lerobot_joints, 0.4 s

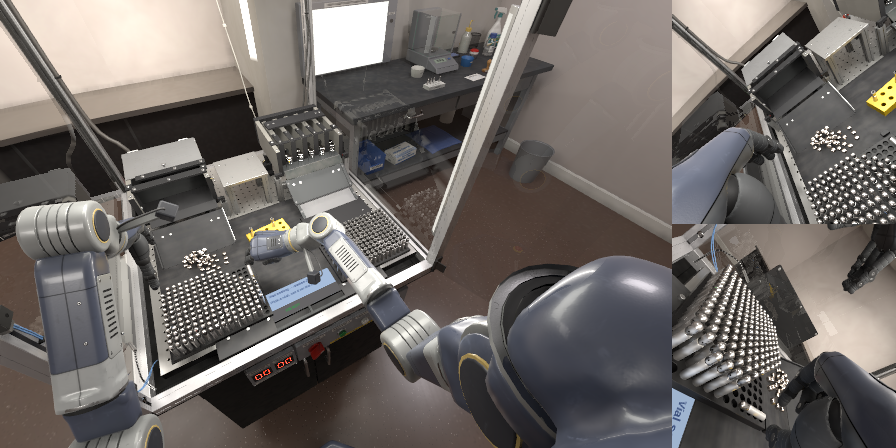R joints 16 30 -20 60 68 -59 -97, 615 -83 66, 45 24 -86, 21 91 36, 11, tips 15 28 124, 15 65 125, 6 44 74, -10 40 66, -22 39 60. L joints -7 42 -6 91 -4 -96 12, 582 114 240, 0 0 -100, -100 0 0, 96, tips 15 12 123, 21 -106 124, 4 -106 125, -13 -107 122, -28 -104 102. Torso joints 631. Camera 105 -39 708, 60 -33 -73, -48 -88 0
{"right_j1.pos": 15.8, "right_j2.pos": 30.3, "right_j3.pos": -20.3, "right_j4.pos": 59.9, "right_j5.pos": 67.9, "right_j6.pos": -58.8, "right_j7.pos": -97.5, "right_grip.pos": 12, "right_thumb_x.pos": 14.8, "right_thumb_y.pos": 28.2, "right_thumb_z.pos": 124.1, "right_index_x.pos": 15.2, "right_index_y.pos": 65.3, "right_index_z.pos": 125.0, "right_middle_x.pos": 6.2, "right_middle_y.pos": 43.5, "right_middle_z.pos": 74.2, "right_ring_x.pos": -10.0, "right_ring_y.pos": 40.4, "right_ring_z.pos": 65.9, "right_little_x.pos": -21.6, "right_little_y.pos": 39.1, "right_little_z.pos": 59.8, "left_j1.pos": -7.5, "left_j2.pos": 42.2, "left_j3.pos": -6.2, "left_j4.pos": 90.6, "left_j5.pos": -3.9, "left_j6.pos": -96.5, "left_j7.pos": 11.7, "left_grip.pos": 100, "left_thumb_x.pos": 15.0, "left_thumb_y.pos": 12.0, "left_thumb_z.pos": 123.1, "left_index_x.pos": 21.1, "left_index_y.pos": -105.7, "left_index_z.pos": 124.2, "left_middle_x.pos": 4.0, "left_middle_y.pos": -106.2, "left_middle_z.pos": 125.3, "left_ring_x.pos": -12.6, "left_ring_y.pos": -106.9, "left_ring_z.pos": 121.5, "left_little_x.pos": -28.2, "left_little_y.pos": -104.4, "left_little_z.pos": 102.2, "t1.pos": 631.3}

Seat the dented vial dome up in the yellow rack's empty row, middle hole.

{"right_j1.pos": 14.1, "right_j2.pos": 35.0, "right_j3.pos": -19.7, "right_j4.pos": 48.8, "right_j5.pos": 75.4, "right_j6.pos": -63.2, "right_j7.pos": -113.9, "right_grip.pos": 12, "right_thumb_x.pos": 14.9, "right_thumb_y.pos": 28.0, "right_thumb_z.pos": 124.2, "right_index_x.pos": 15.0, "right_index_y.pos": 65.9, "right_index_z.pos": 125.1, "right_middle_x.pos": 6.1, "right_middle_y.pos": 43.4, "right_middle_z.pos": 74.2, "right_ring_x.pos": -10.0, "right_ring_y.pos": 40.4, "right_ring_z.pos": 66.5, "right_little_x.pos": -21.6, "right_little_y.pos": 39.5, "right_little_z.pos": 59.1, "left_j1.pos": -7.5, "left_j2.pos": 42.2, "left_j3.pos": -6.2, "left_j4.pos": 90.6, "left_j5.pos": -3.9, "left_j6.pos": -96.5, "left_j7.pos": 11.7, "left_grip.pos": 100, "left_thumb_x.pos": 15.0, "left_thumb_y.pos": 12.0, "left_thumb_z.pos": 123.1, "left_index_x.pos": 21.1, "left_index_y.pos": -105.7, "left_index_z.pos": 124.2, "left_middle_x.pos": 4.0, "left_middle_y.pos": -106.2, "left_middle_z.pos": 125.3, "left_ring_x.pos": -12.6, "left_ring_y.pos": -106.9, "left_ring_z.pos": 121.5, "left_little_x.pos": -28.2, "left_little_y.pos": -104.4, "left_little_z.pos": 102.2, "t1.pos": 631.3}
